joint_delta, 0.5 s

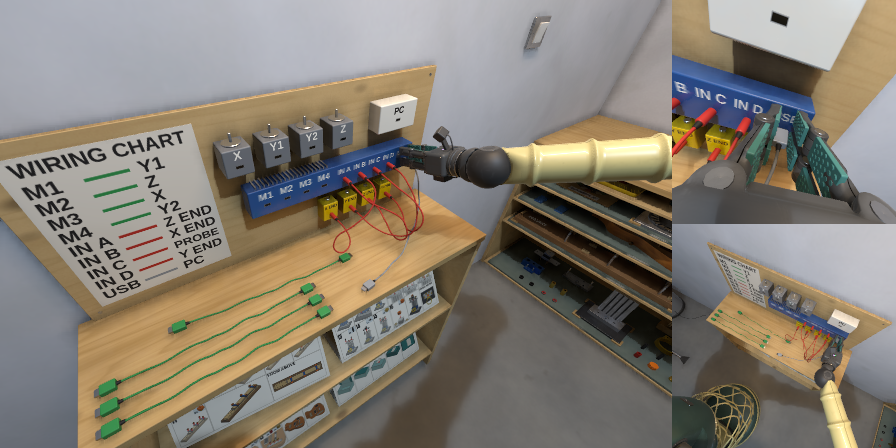R joints 137 78 31 119 10 35 92, 792 -483 1006, 96 -1 -30, 0 -100 1, 19. Torso joints 583. Camera 278 96 1387, 64 -42 -64, -55 -84 1

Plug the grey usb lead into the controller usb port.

R483486509487484495523481
